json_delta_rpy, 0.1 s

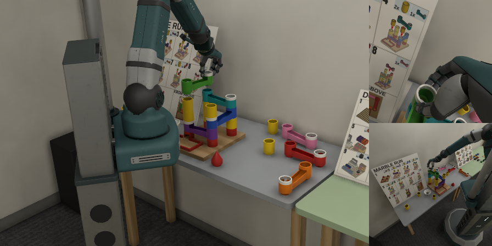R 345 486 257, -19 29 -94, 86 52 -2, 35, tips 16 22 124, 21 72 125, 5 71 125. Base. Camera -5 -1346 855, 12 91 -40, 99 -16 -6

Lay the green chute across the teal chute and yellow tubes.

{"arm": {"position": {"x": -0.9, "y": -0.7, "z": -1.5}, "grip": 0.21}}
